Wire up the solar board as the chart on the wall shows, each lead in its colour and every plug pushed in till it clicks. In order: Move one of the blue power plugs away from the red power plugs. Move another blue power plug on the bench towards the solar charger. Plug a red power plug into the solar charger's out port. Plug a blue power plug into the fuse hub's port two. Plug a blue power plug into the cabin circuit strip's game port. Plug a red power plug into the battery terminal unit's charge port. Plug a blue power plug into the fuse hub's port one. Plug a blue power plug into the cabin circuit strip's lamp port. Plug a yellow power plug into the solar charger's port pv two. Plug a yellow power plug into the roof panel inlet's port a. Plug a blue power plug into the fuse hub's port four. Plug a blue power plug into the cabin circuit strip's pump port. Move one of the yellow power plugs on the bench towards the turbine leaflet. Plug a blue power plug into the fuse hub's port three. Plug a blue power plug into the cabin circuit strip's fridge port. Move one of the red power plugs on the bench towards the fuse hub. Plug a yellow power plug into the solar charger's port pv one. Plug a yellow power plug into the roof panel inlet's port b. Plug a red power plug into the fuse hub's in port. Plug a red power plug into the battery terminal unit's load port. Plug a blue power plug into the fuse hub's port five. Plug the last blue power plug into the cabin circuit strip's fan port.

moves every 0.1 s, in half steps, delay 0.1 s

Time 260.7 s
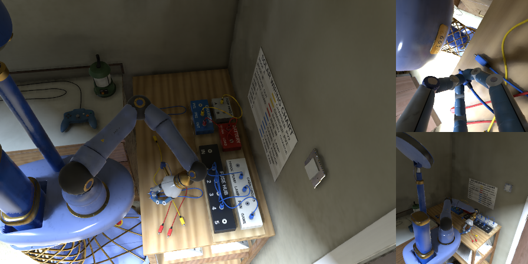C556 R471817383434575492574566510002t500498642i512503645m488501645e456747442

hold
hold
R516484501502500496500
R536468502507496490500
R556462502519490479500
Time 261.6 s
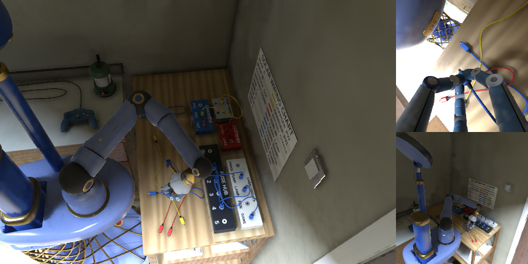C556 R487808384454589503585543531002t500498642i512503645m488501645e459733437

R567488501532474448500e499442474
R566492503531474446500e501452474
R566494503528474446500
R568496503524474444500
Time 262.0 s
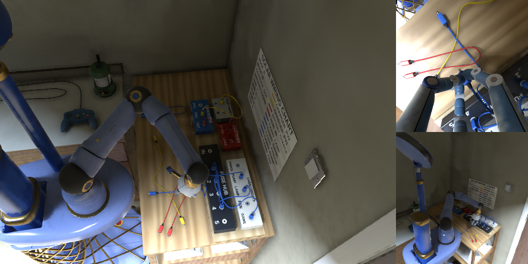C556 R503806385487597521585500553002t500498641i512503645m488501645e460721431

R573500502520474442500
R578506503517474441500e524490468
R584510504515478445500e534508471
R581518504510486459500e538520473
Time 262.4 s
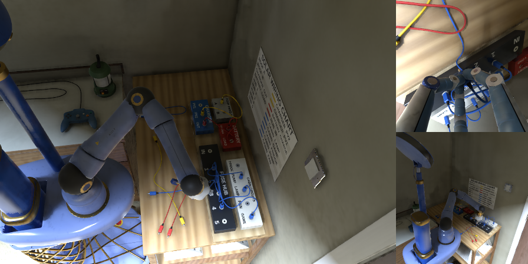C556 R520805386521590537563458565002t500498641i512503645m488501645e464715423

R571526504504492475500t500508495i475491483m526492483e535528480
R551530503502496489500t500509494i475490483m526491483e528532488
R531530502
R513518501500502497500
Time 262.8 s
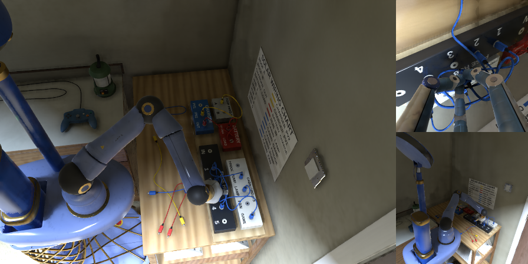C556 R536810387536583543548444568001t500498641i512503645m488501645e471721419

R496508498
R486502498
R486500498
R493500497
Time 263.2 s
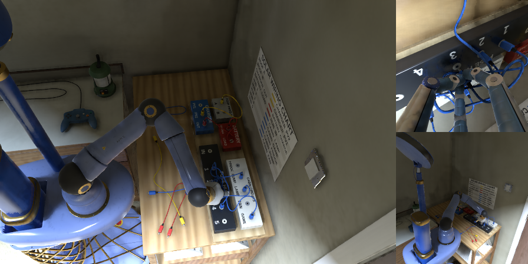C556 R536812387537582543548443567001t500498641i512503645m488501645e472722419

hold
hold
hold
R499500498
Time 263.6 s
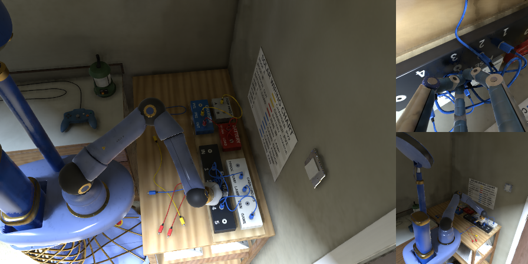C556 R535812387537582543548443567001t500498641i512503645m488501645e472722419

R499502498504500499500
R500504497
R500506497502500499500
R500506500
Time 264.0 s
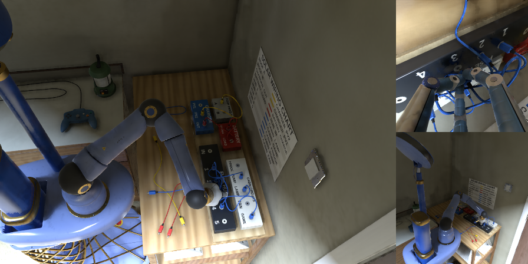C556 R535813386537581545547442566001t500498641i512503645m488501645e473722417

R500506500
R500508500
R500508500i477492485
R500510500t500507496
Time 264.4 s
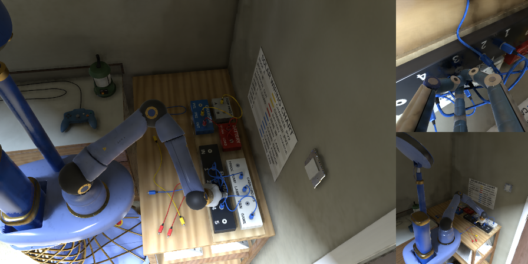C556 R535814386538581545547442566000t500500640i510499644m489501645e473723417

R500512500
R500514500
R500516500
R501516502
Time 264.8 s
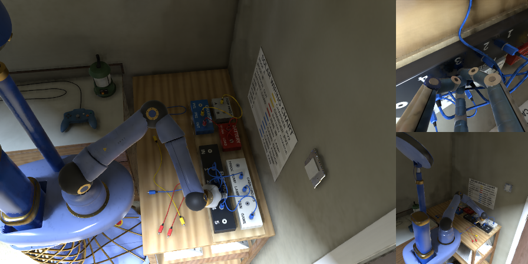C556 R535815386538581545547441566000t500501640i511499644m489502645e474724417

R500516503
hold
R500510503
hold
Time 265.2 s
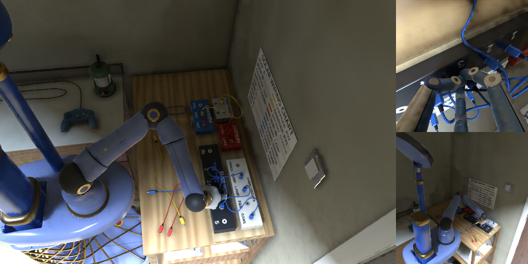C556 R535817386538581545547441566000t500501640i511499644m489502645e475725417

hold
R501506504
hold
hold
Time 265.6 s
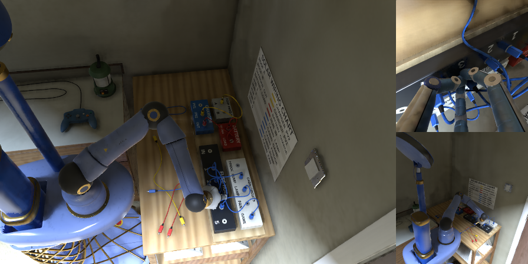C556 R535818386538581545547442566000t500501640i511499644m489502645e475725417

hold
hold
R501498502e501504502
R500492500e500500503
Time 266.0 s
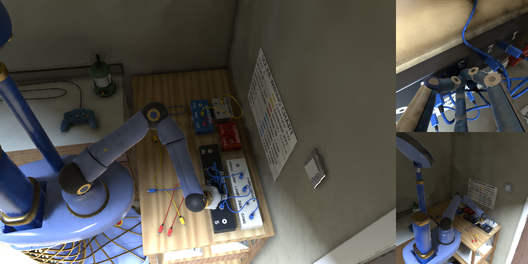C556 R535818386538581544547442566000t500501640i511499644m489502645e475725417

R499488498t500504497i479496488m522491485e498496501
R497484500t500505497m523491485
R491480504503500500500t500507496i476494486m525490483
R483480510504500502500i477494485
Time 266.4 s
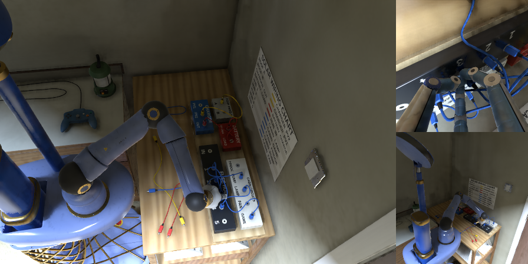C556 R535816386538581545547442566000t500501640i510499644m490501645e474724417

R503506498499500498500
R513514494m525490483
R508506497498500501500t500507496
Ri477493485m525490483
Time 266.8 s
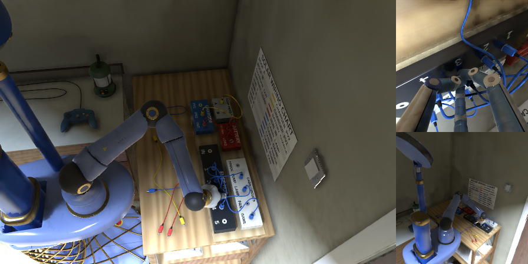C556 R535815386538581545547441566000t500501640i510499644m490501645e474723417

hold
Ri476493485
Rt500484506i503508502m496506501
Rt500482505i508511502m490511501
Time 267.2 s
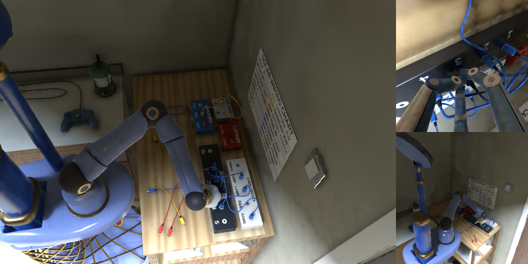C556 R534815386538581544548442566000t500501640i510499644m490501645e474723417

R500498500t500482505i508512502m488513501
Rt500487503m489513501
hold
R502498503500504503500
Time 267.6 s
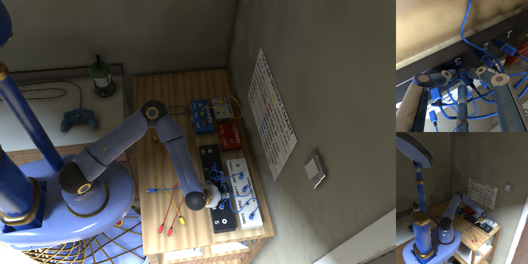C556 R534815386538581544548442566027t500481646i518510646m479514646e474723417

R505496507501506504500m498502501
R503494508502506506500m499500501
R503496505500506507500m501499501
R502498503m502498500
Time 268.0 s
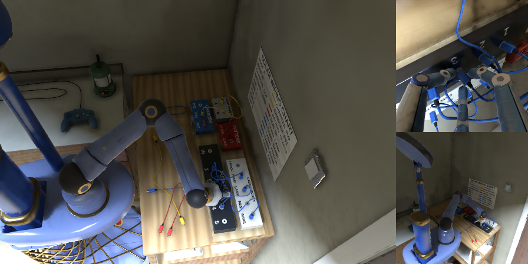C556 R535814387536583543553444563030t500479646i518511647m477515647e473722418

Rm502497500
Rm502497500
Rm502498500
Rm502498500
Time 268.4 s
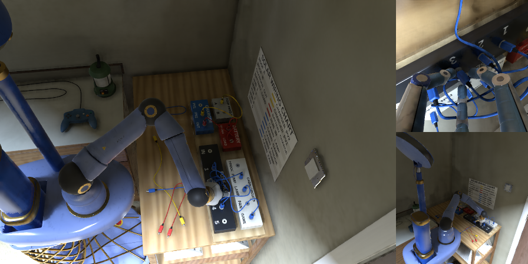C556 R535814387536583543554444563028t500479646i518511647m480512647e472722418

hold
Rt500505500i495497500m505497500
Rt500510500i491494500m509495500
Rt500503499i496497498m505497498
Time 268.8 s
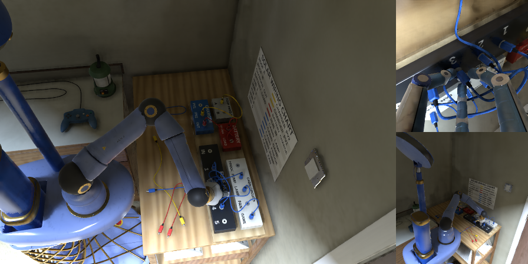C556 R535814387536583543553444563021t500482647i516510647m484510647e472722418

Rt500509496i487493493m514492493
Rt500516492i478489487m523487486
Rt500519490i474487483m526486482
Rt500514492m525488483
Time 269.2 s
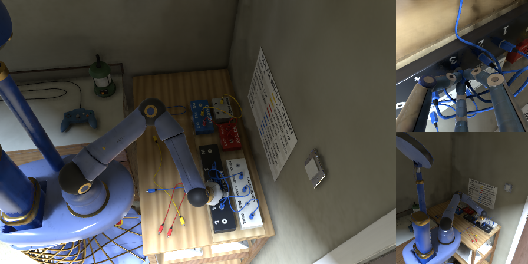C556 R535814387536583543553444563006t500492643i512503645m488505645e472722418

hold
Ri476492485
Rt500507497i482495491m518492490
Rt500506497i483496491
Ri483496491
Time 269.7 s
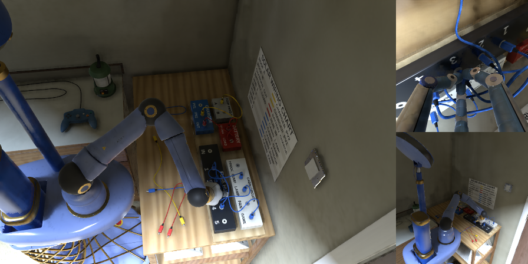C556 R535814387536583543554444563005t500493643i512501645m488505646e472722418

Rt500507496i482495490
hold
Ri483496491m518492490
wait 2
Rt500508496i482495490m519491489
Ri481495489m520491488
hold
Rt500510494i479493487m522489486
Rt500512493i476492485m524488484
Rt500511494i478493487m523489486
Rt500508495i481495489m520491488
R501500502501500502500t500511494i478493487m523489485
R503500500503500505500t500513492i475491484m525487482
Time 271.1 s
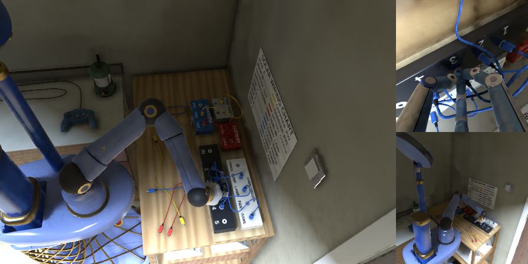C556 R535814387536583543554444563005t500493643i512501645m488505646e472722418

R503500498506500508500
R503502498504500509500
R503502500503500508500
R501506502
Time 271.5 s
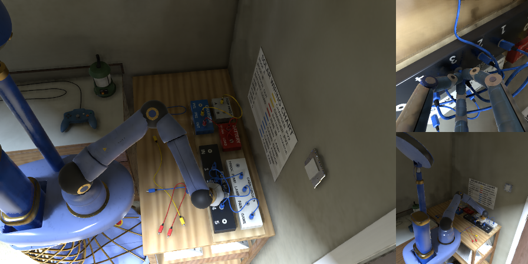C556 R536814387531584545557446562004t500494643i512501645m488505646e474722416

R501510502
R501512502
R501514502
R501516502e505516504
